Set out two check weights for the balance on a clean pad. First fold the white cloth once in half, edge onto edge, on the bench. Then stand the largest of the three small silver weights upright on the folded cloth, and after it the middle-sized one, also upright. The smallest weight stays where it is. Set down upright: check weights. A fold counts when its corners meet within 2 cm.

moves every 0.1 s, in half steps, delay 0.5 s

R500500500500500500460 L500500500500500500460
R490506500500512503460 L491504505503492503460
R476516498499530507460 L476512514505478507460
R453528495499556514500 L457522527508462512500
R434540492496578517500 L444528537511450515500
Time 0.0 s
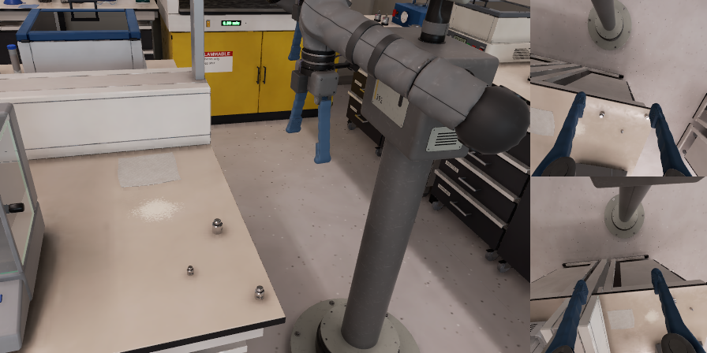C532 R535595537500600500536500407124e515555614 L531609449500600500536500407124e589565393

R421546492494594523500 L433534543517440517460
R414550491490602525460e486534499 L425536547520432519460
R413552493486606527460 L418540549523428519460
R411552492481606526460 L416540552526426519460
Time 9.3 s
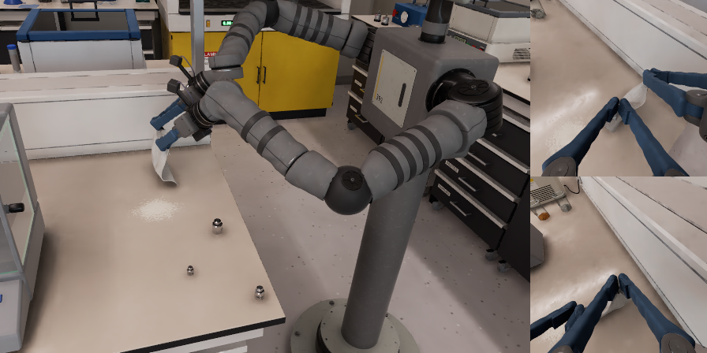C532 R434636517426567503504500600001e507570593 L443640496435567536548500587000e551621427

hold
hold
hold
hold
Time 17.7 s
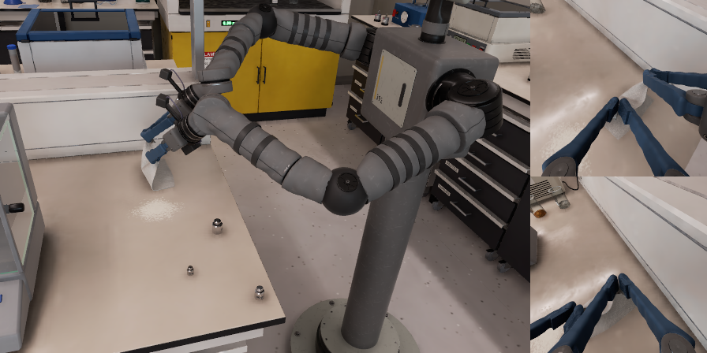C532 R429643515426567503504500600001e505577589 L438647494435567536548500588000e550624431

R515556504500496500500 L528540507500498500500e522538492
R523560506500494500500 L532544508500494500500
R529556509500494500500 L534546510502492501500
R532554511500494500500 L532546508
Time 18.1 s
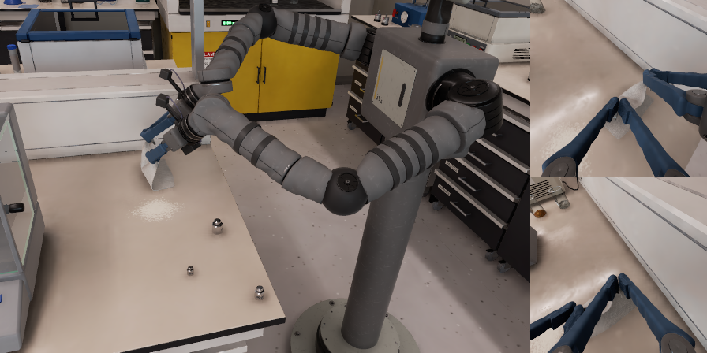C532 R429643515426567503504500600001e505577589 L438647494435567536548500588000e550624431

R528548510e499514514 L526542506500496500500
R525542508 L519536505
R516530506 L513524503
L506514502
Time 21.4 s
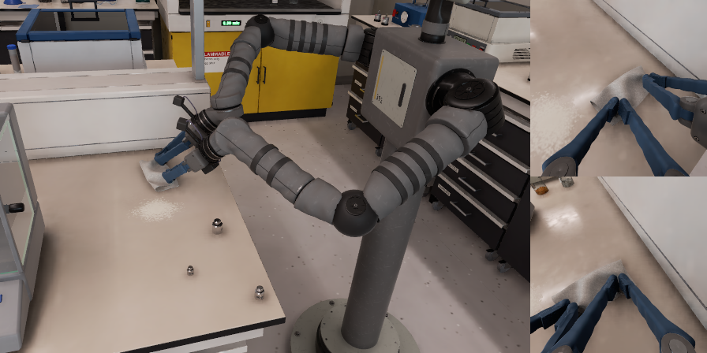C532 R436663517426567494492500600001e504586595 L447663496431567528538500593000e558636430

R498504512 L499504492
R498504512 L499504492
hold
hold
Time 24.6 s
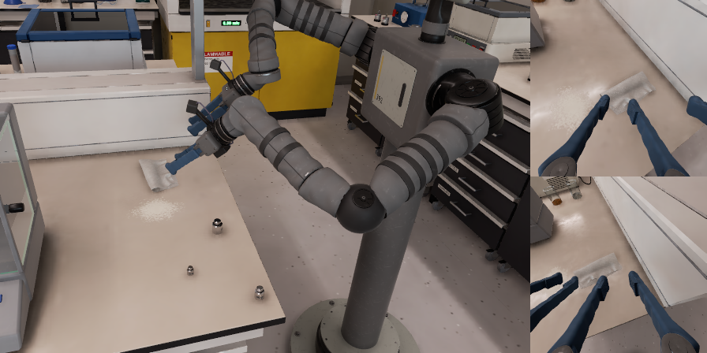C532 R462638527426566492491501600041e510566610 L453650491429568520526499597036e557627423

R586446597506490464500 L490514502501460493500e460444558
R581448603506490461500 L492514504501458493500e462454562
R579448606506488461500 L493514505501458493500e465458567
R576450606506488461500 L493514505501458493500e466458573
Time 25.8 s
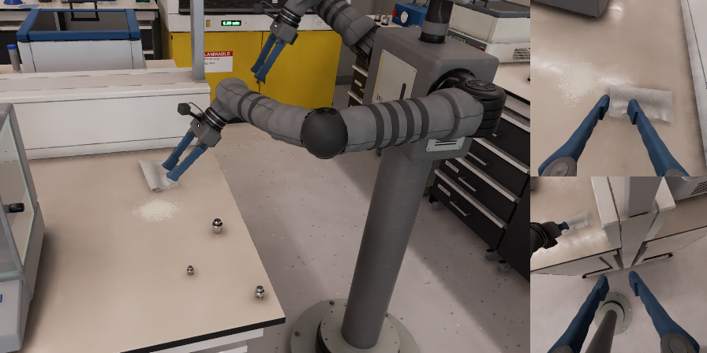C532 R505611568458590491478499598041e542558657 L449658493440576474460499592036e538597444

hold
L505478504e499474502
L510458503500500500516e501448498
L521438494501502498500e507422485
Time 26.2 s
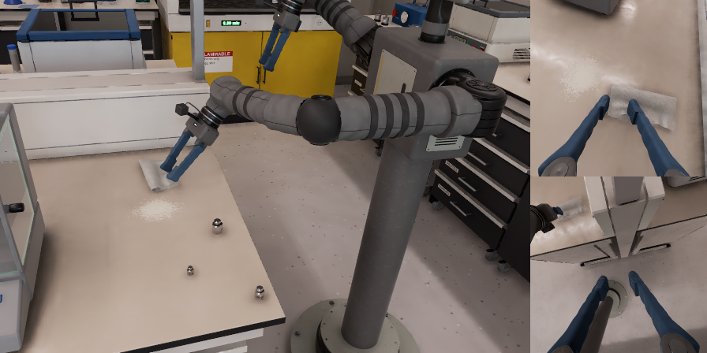C532 R510607575467594491476500597041e548561662 L448658493444577469451500587036e537594450

L533436475501506496500e518408463
L549450444502512491500e533414426
L563468417503516487500e549436393
L574482398506520484500
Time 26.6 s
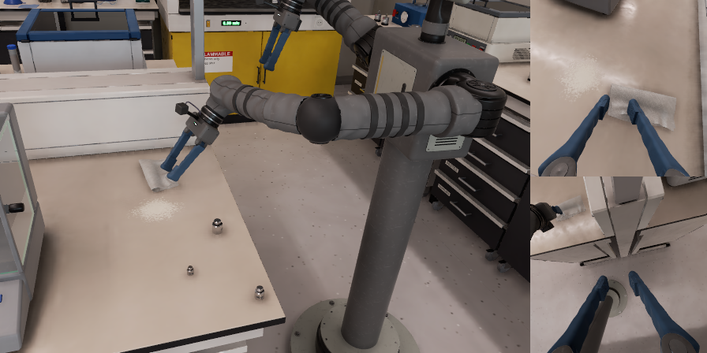C532 R510607576467594492476500597041e548561662 L448657493444577469451500587036e537593450

L577488390507522482500
L579488389507522482500
L577488387506522484500
L577490387506524484500
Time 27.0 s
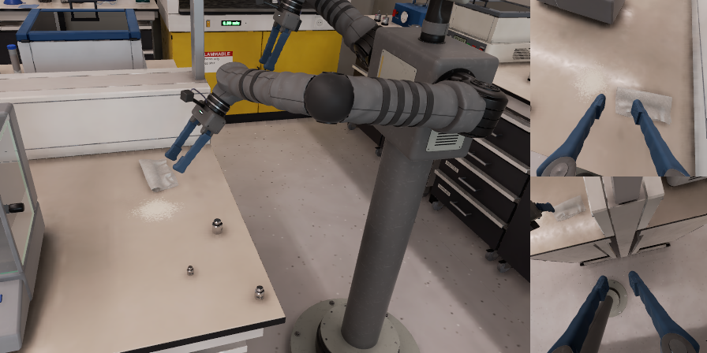C532 R510607576467594492476500597041e548561662 L454648489444578471455501589052e539580445

L576494389504524485500
L572504396505520488500
L566518407505514491500
L554526428502508494500
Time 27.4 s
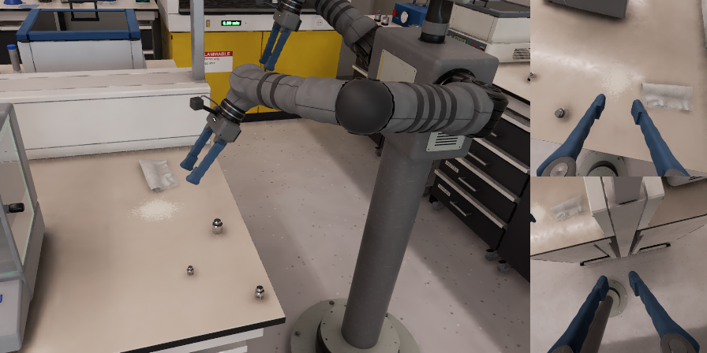C532 R510607576467594491476500597041e548561662 L467645472448583480466501594052e550575424

L539528446
L523520469
hold
hold
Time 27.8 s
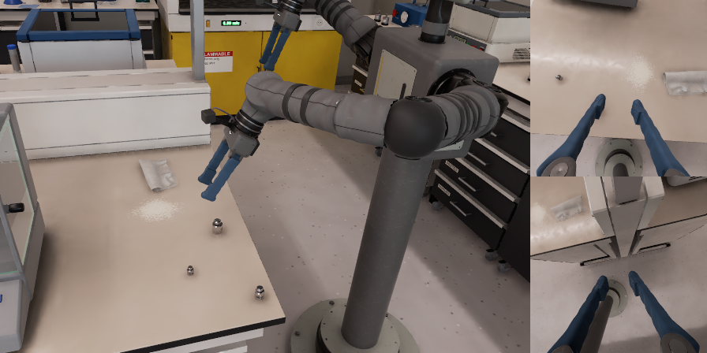C532 R510607576467594491476500597041e548561662 L479644454452587489478501598052e566575405

hold
L500500500
hold
L497512500
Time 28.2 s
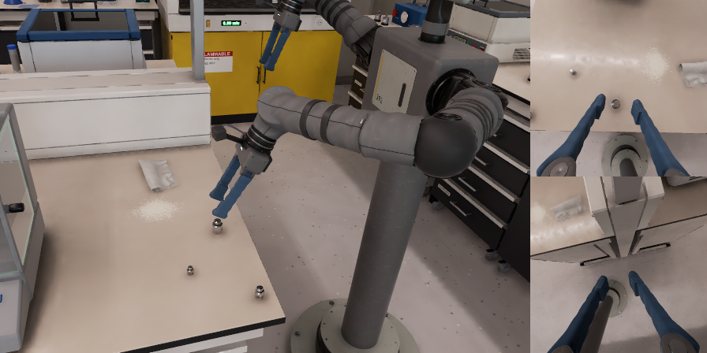C532 R510607576467594492476500597041e548561662 L485649446454588491481500598052e576578397

L491532498
L488550498e488520505
L487562497e485524506
L490558500
L493552499
L497538500
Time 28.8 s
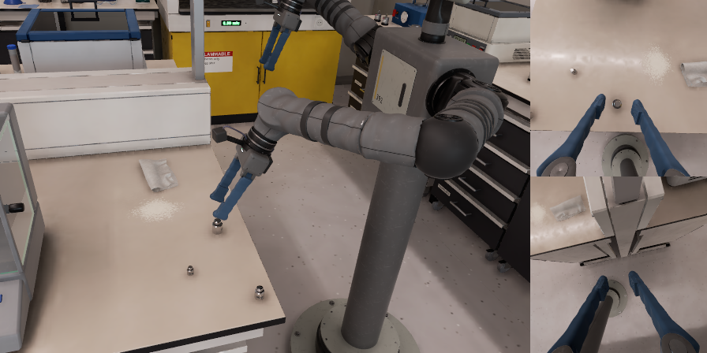C532 R510607576467594492476500597041e548561662 L485650446454588490480500598052e576579397

L500522500
hold
hold
L500500500500500500460
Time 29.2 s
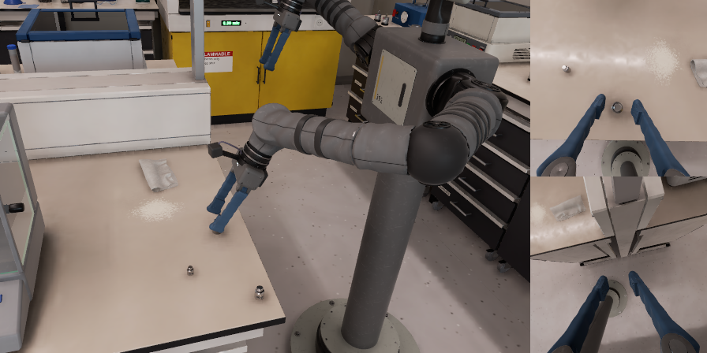C532 R510607576467594492476500597041e548561662 L483659445454588490480500598052e574582397

L500500500500500500460
L500500500500500500460
hold
L500500500500500500460
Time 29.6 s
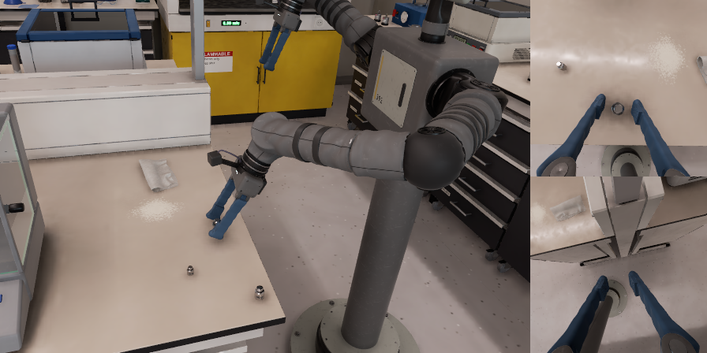C532 R510607576467594492476500597041e548561662 L483662445454588490480500598052e574585398

L500500500500500500477
hold
hold
hold
hold
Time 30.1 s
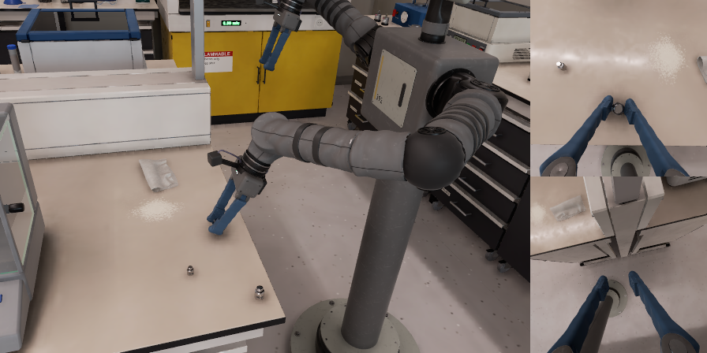C532 R510607576467594492476500597041e548561662 L483663445454588490480500598022e574585398

L491480514
L479462529
L458450561500506500500
L440456585500512500500
L429472605500518500500
L422484614500520500500
L421494619500522500500
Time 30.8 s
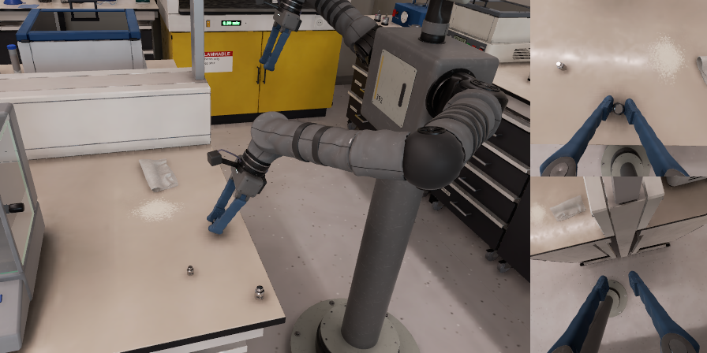C532 R510607575467594492476500597041e548561662 L483661446454588491480500598022e574584398

L419498620502522501500
L419498620502522501500e427506598
L419498620502522501500
L417498620500522503500
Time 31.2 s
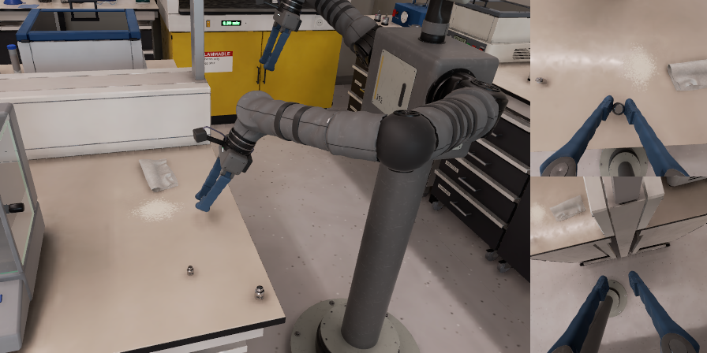C532 R510607576467594492476500597041e548560662 L473655459454588493487500599022e564581405

L418498619500522503500
L418498619500522503500
L419498617500522503500
L423502613500520503500
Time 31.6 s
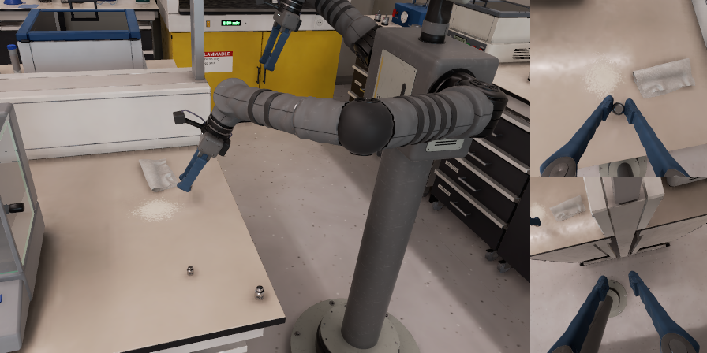C532 R510607575467594492476500597041e547560661 L460655478454589499499500600022e551582420

L430506603500518503500
L446522578
L465536552
L480542525
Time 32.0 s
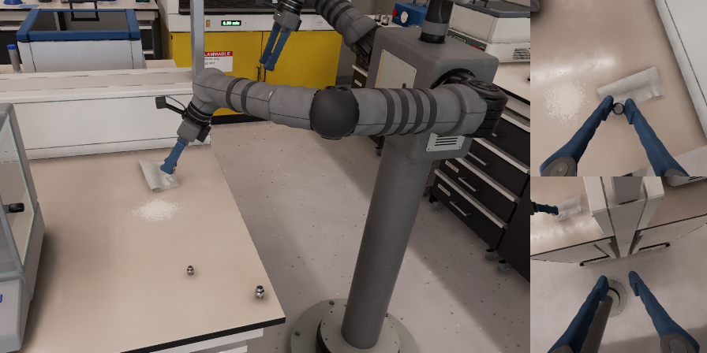C532 R510607576467594492476500597041e547560661 L446654497454589505511500599022e541585439

L491538511
L496526502500502500500
hold
hold
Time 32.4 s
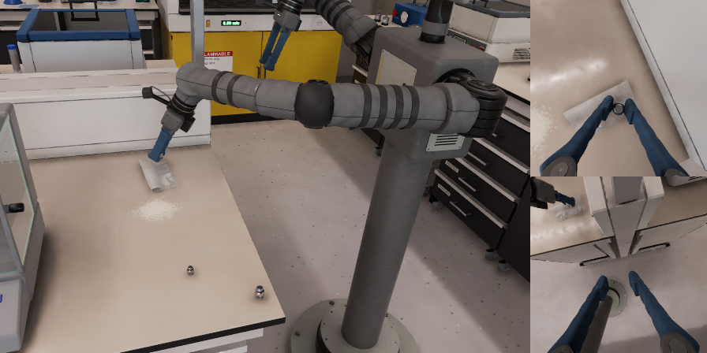C532 R510607576467594492476500597041e547560661 L435656513455589509521500598022e535589460

L500500500500500500500
hold
hold
hold
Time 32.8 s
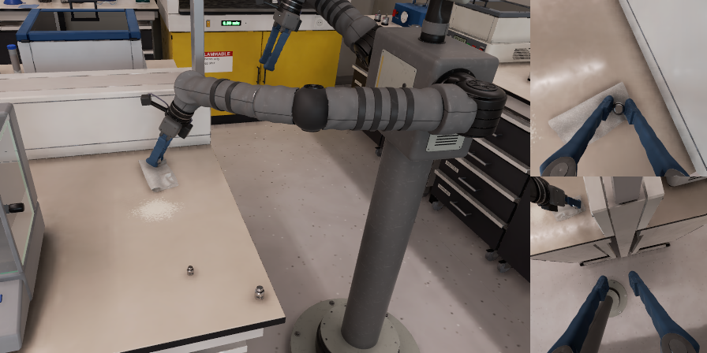C532 R510607576467594492476500597041e548561662 L434662515454588510521500598022e534594465

L500500500500500500514
hold
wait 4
L501488498
L504466498
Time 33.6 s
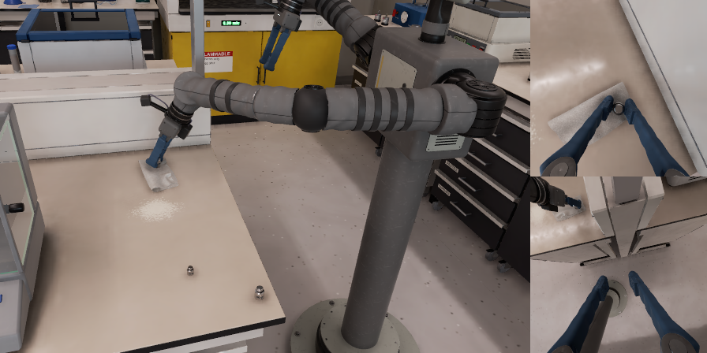C532 R510607576467594492476500597041e548561662 L433662515454588510521500598022e534594465

L508442496500500500511
L515426491
L526430472500496497500
L543446442502488494500
L558468411502482491500
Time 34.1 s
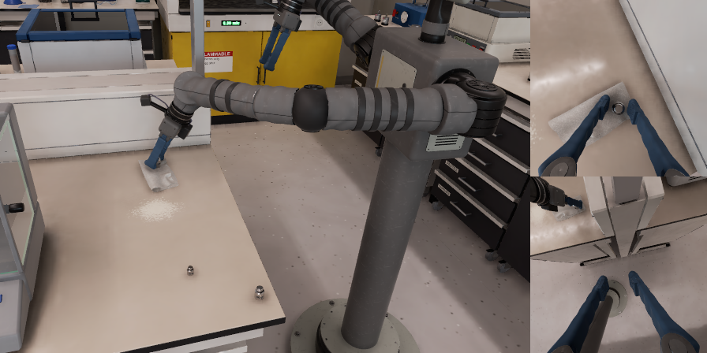C532 R510607576467594492476500597041e548561662 L434661515454588510521500598036e534594465

L569484391503478490500
L574492382503478490500
L576494379503476490500
L578496377503476490500
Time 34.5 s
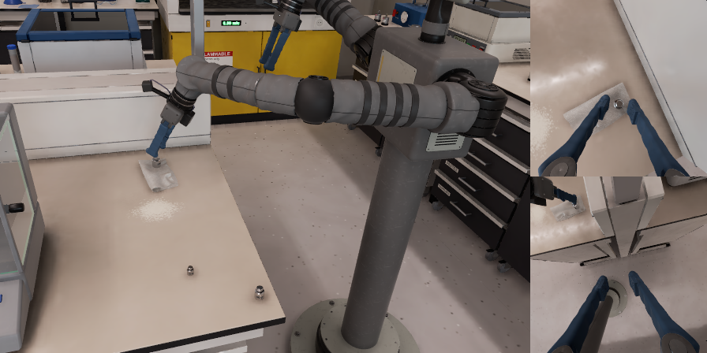C532 R510607576467594492476500597041e548561662 L436650513454588509520500598041e535587461

L578498377502476488500
L576498379502476488500
L576498379502476488500
L576496379502474488500
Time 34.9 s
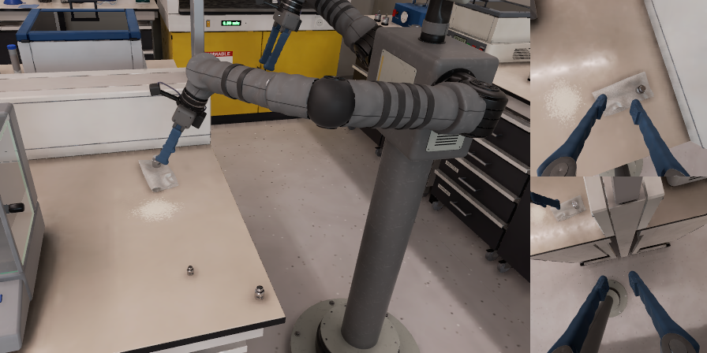C532 R510607576467594492476500597041e548561662 L447647496457590506509498600047e539581443

L578496377500474490500
L578496377500474490500
L578496377500476490500
L576496379500476490500
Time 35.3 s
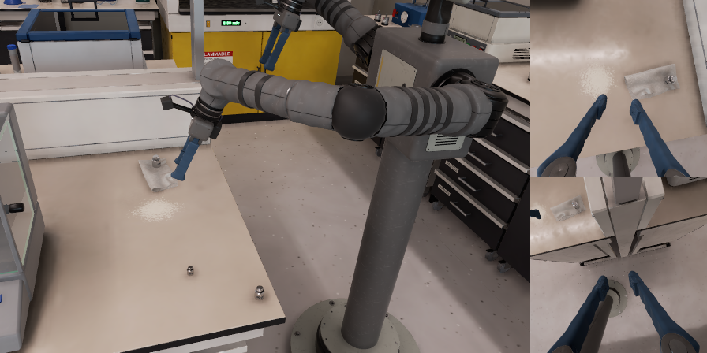C532 R510607576467594492476500597041e548561662 L460646477461592502495496600047e548578425

L576496379500474490500
L573496379499474492500
L576496379499474492500
L575496380498476493500
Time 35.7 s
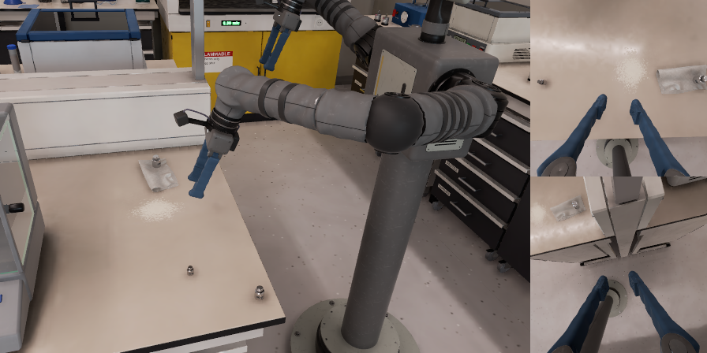C532 R510607576467594492476500597041e548561662 L472645458465594497481496598047e560576411

L576494379498476493500
L576496379498474493500
L575496380498474493500
L573502384499476494500e582504466
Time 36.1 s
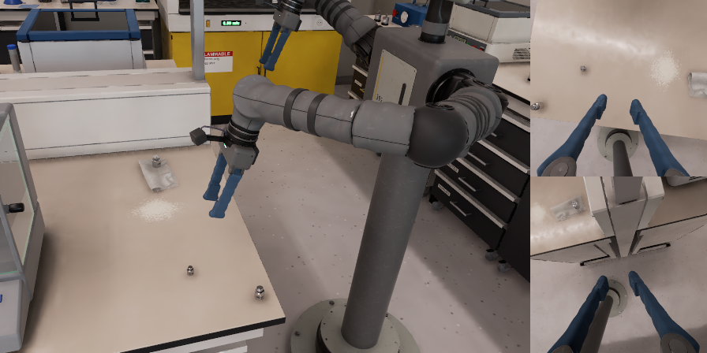C532 R510607576467594492476500597041e548561662 L485645438470595493467496594047e573575400

L568514393498482496500
L557524409498488496500
L545530433
L528524456
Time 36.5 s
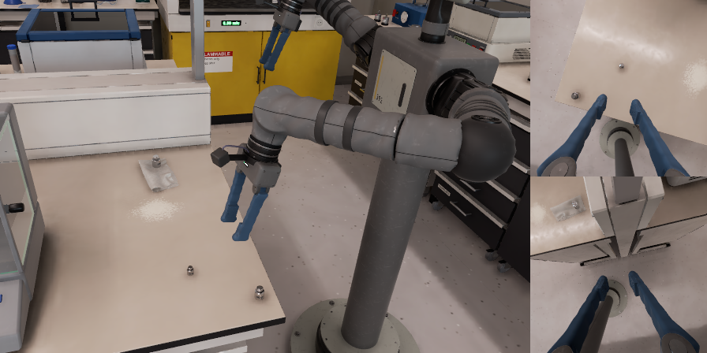C532 R510607576467594492476500597041e548561662 L497644419474596489454498589047e587576391

L516516477
hold
hold
hold
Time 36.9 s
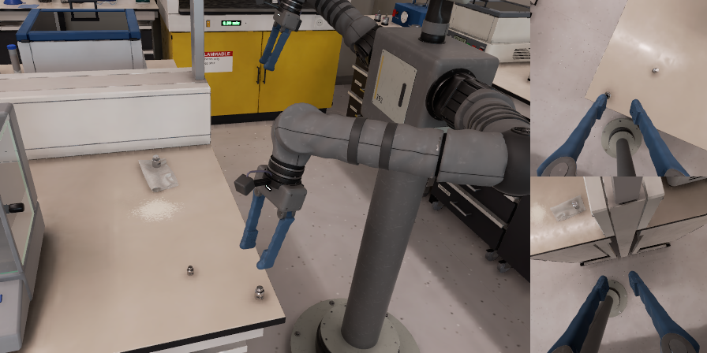C532 R510607576467594492476500597041e548561662 L508646402478597486446500584047e601578386

L495522496
L492544494
L492560491
L492564491
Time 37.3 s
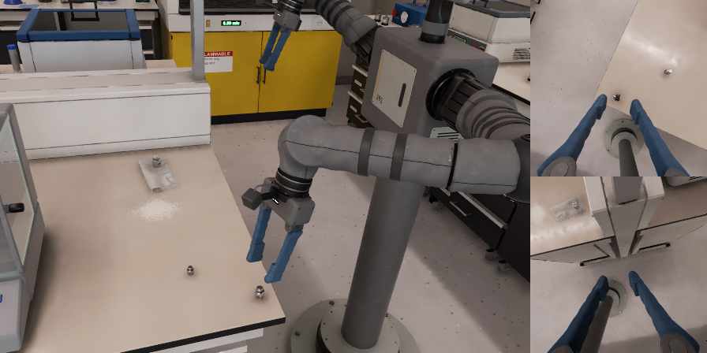C532 R510607576467594492476500597041e548561662 L511649398479597486445500584047e605580384

L494556495
L497548497
L498530499
L500516500
hold
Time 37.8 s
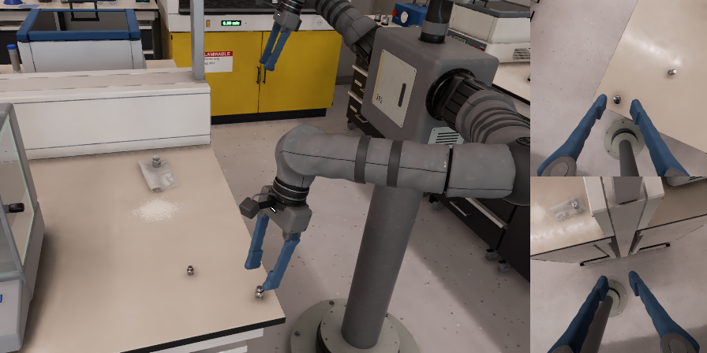C532 R510607576467594492476500597041e548561662 L510654397479597486445501584047e604581385

L500502500500500500460
L500500500500500500460
L500500500500500500460
hold
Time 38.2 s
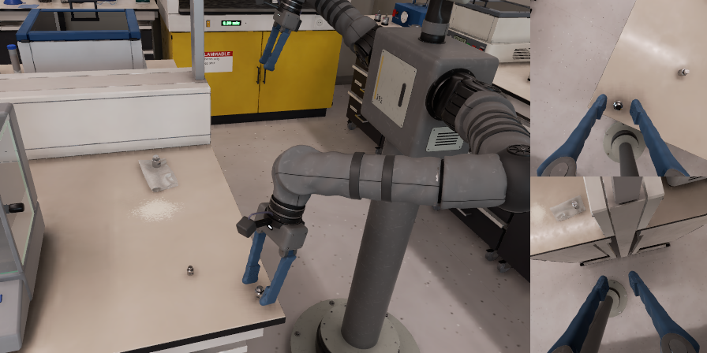C532 R510607576467594492476500597041e548561662 L509662396479597486445501584047e602584385

L500500500500500500460
L500500500500500500477
hold
hold
L493480512
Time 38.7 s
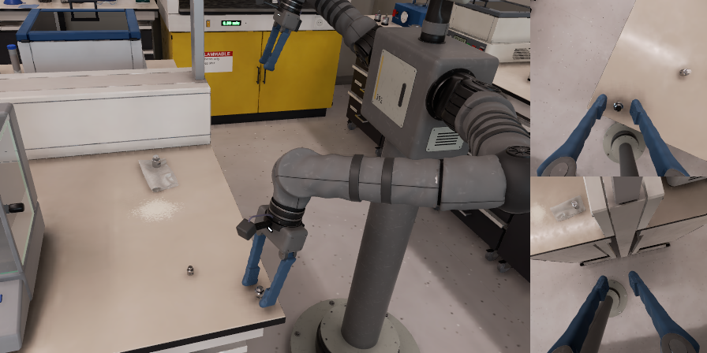C532 R510607576467594492476500597041e548561662 L509663396479597485445501584045e602585384

L481462529
L463450558500504503500
L447456583499510502500e438470524
L435472602499514502500e421472533
L426484612499518502500
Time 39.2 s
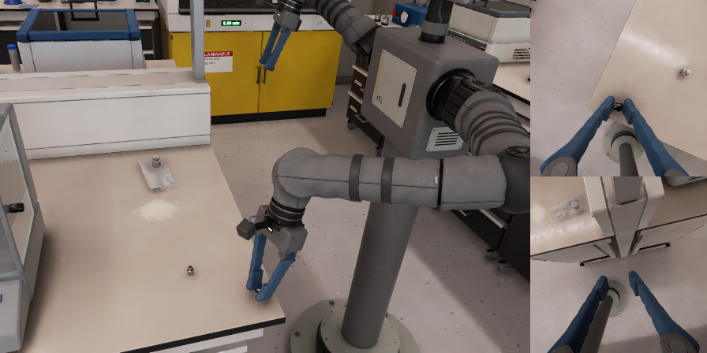C532 R510607576467594492476500597041e548561662 L509663396479597485445501584017e602585384

L423494615500520503500
L423498618502520504500
L425498617502520504500
L426500618500520503500
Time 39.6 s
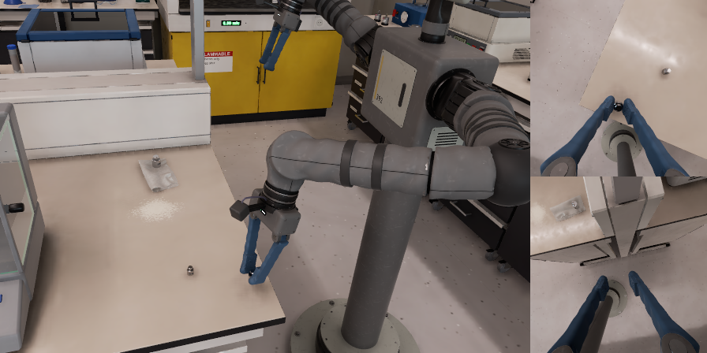C532 R510607576467594492476500597041e548561662 L505657403478596486447500585017e597582386

L425498617499520504500
L423500618499520504500
L423500618499520504500
L423498618499520504500
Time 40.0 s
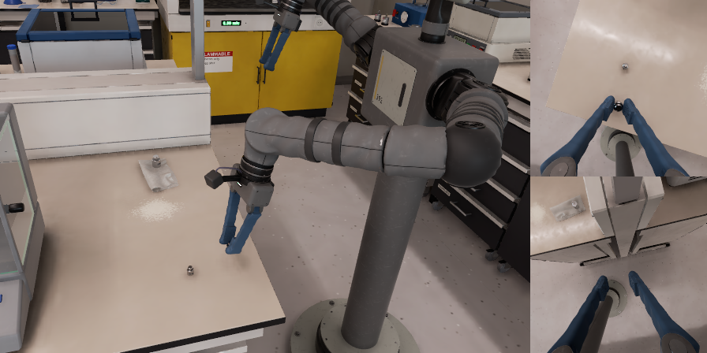C532 R510607576467594492476500597041e548560661 L492655421476596488456500590017e582579393

L426500618499520504500
L426500618499520504500
L425498617501522506500
L423498618501520506500
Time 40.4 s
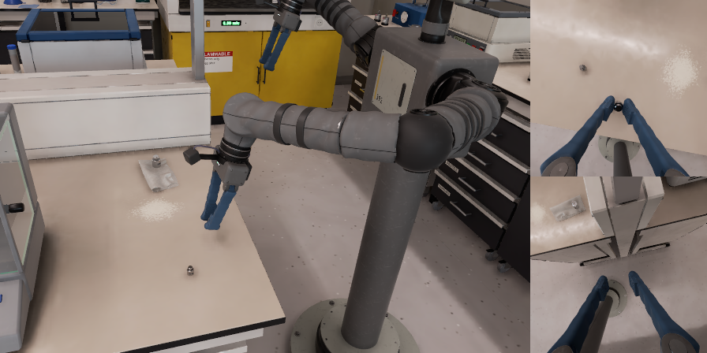C532 R510607576467594492476500597041e547560661 L480655440473596490466500594017e567579403

L425500617502520504500
L425500617499520504500
L425498617499520504500
L425500617499520504500
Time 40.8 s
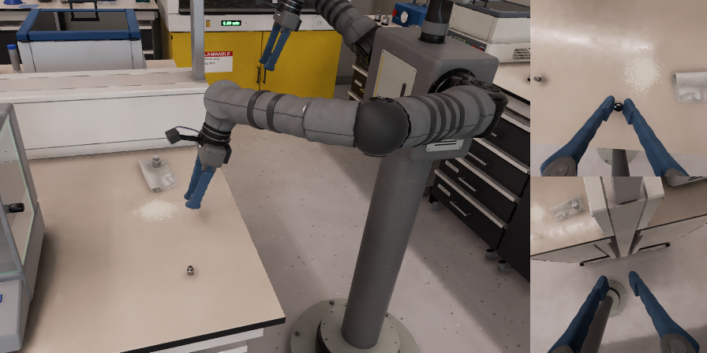C532 R510607576467594492476500597041e547560661 L467655459471595493477500597017e554580417

L430504611499518504500
L437510598499516504500
L453524573
L469534547500506503500
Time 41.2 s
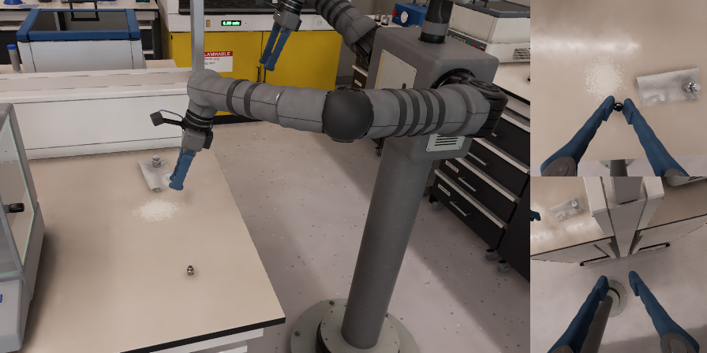C532 R510607576467594492476500597041e547560661 L455655478469595497488500599017e543582433

L482540522
L492536509
L496524502
hold
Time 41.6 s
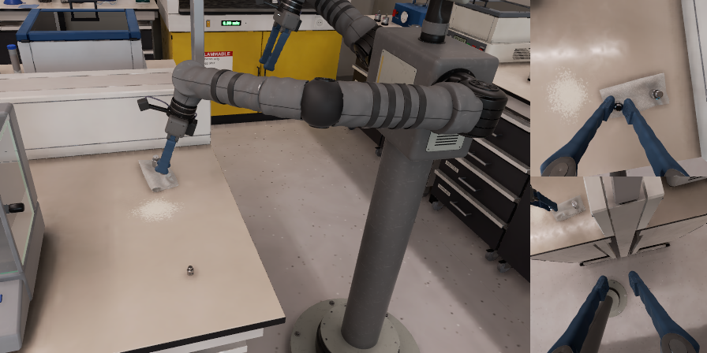C532 R510607576467594492476500597041e547560661 L443655496467594499498500600017e536586454

hold
hold
L500502500500500500514
hold
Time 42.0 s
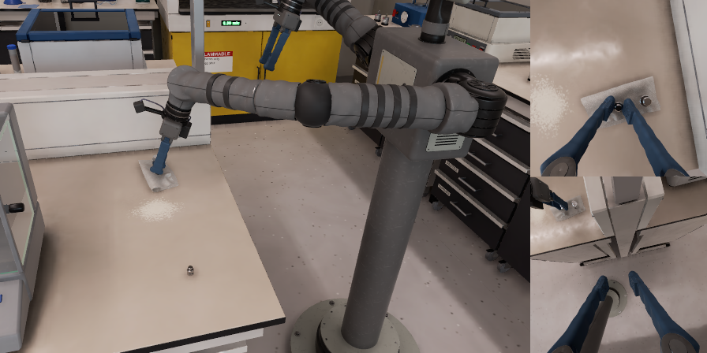C532 R510607576467594492476500597041e548561662 L439661502466594500501500600017e534591463

hold
L500500500
L500496500
L503478500
L504458501
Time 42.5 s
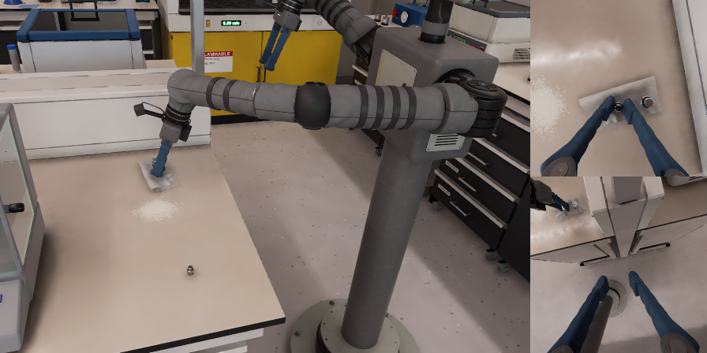C532 R510607576467594492476500597041e548561662 L439662502466594500501500600017e534592463

L508436499
L514424499
L531418494
L550418492
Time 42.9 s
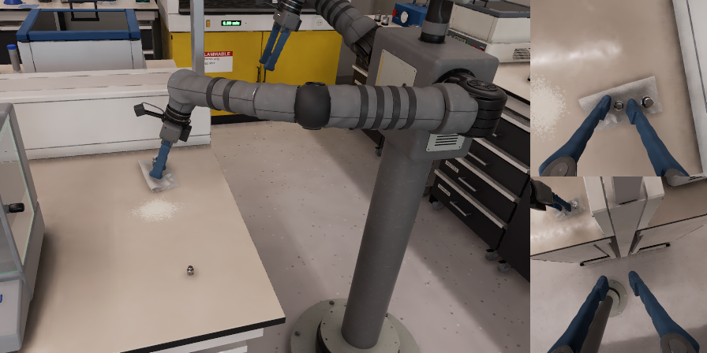C532 R510607576467594492476500597041e548561662 L439662502466594500501500600031e534592463

L573418487
L585420485
L591424484
L585432485
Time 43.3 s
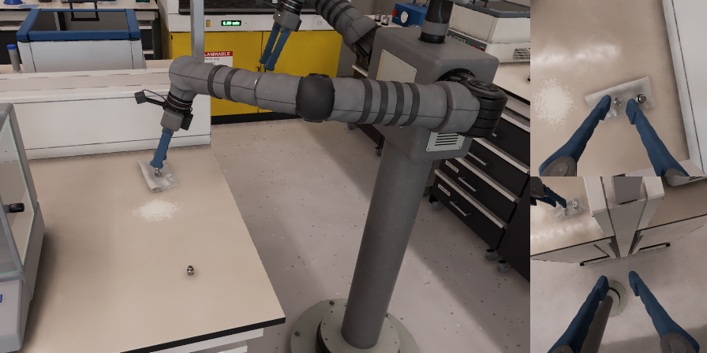C532 R510607576467594492476500597041e548561662 L440652502466594500501500600031e535586461

L570446488
L552462491
L531478494
L515490497
